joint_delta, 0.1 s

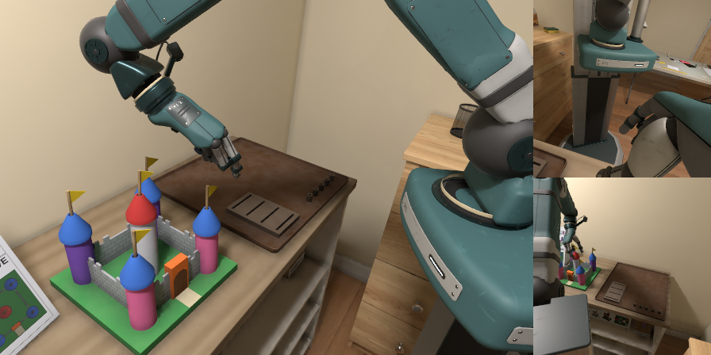R joints 7 41 85 98 -138, 460 -84 260, -28 -37 -89, -77 63 -2, 36, tips 15 12 125, 15 82 126, 6 44 74. Torso joints 741. Base. Camera 402 454 557, -4 -86 -51, -100 -1 9

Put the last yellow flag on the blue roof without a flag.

R496434563502501504t500497500i500502500m500500500 B500500500
